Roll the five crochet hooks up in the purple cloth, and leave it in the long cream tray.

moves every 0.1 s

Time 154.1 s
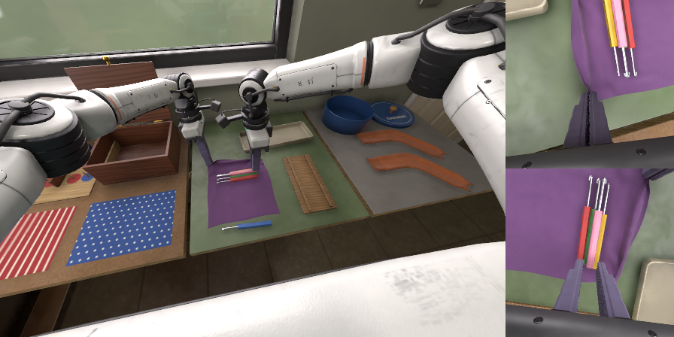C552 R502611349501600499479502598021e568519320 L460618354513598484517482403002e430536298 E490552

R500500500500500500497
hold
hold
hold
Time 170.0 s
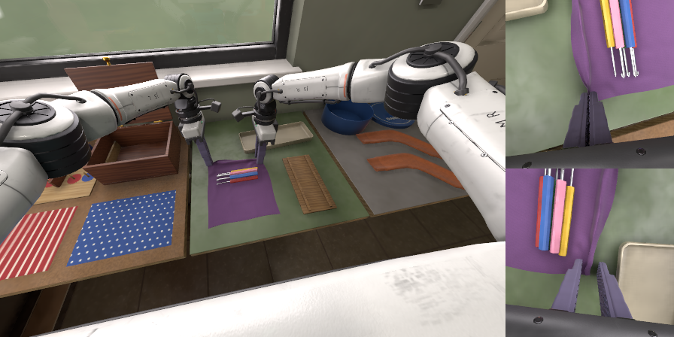C552 R506624356495600494481505598024e565530312 L460621346513598484516482403002e430539290 E490552

R499502500
R499502500
R500502499500500500495
hold
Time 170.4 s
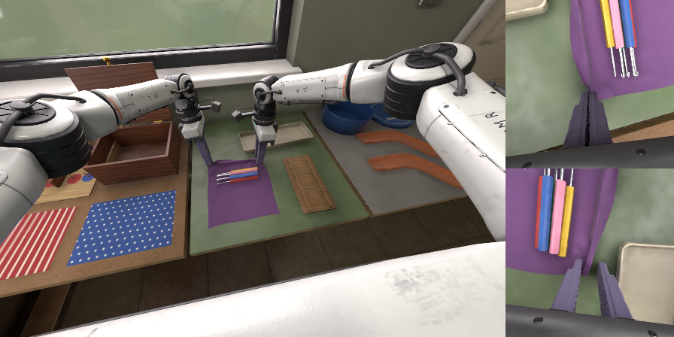C552 R506624356495600494481505598025e565531312 L460621346513598484516482403002e430539290 E490552

R500502498500500500491
R501502497
R501502496500500500487
hold
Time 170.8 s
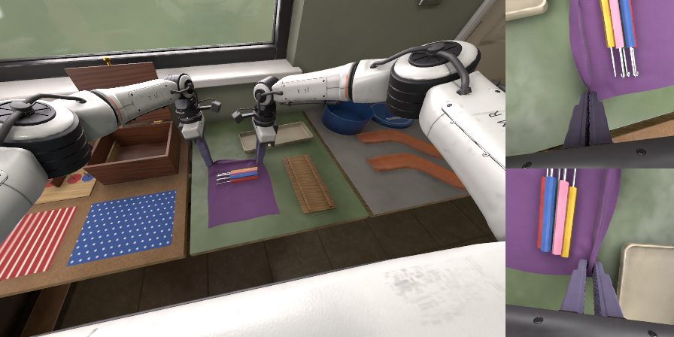C552 R506624355495600495481504598011e565530312 L460621346513598484516482403002e430539290 E490552

R501502498500499500497
R501502497
R501502498499500500497
R501502498
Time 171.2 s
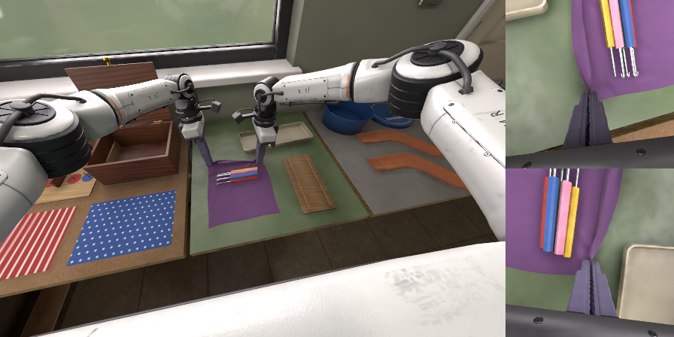C552 R506624355495600494481505598002e566530312 L460621346513598484516482403002e430539290 E490552

R501502497
R501502497
hold
hold
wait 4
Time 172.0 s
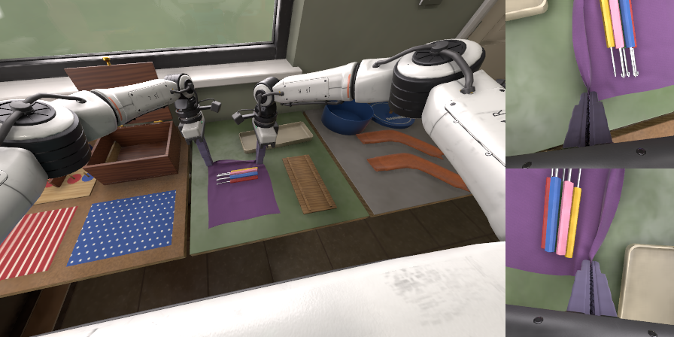C552 R506624354495600494480505598002e566530312 L460621346513598484516482403002e430539290 E490552

R501501498502501501500 L500498500503500501500
R501499498504501502500 L500494499506499501500
R501496498505501502500 L500490497510499502500
R502493499507502503500 L500488496513499502500
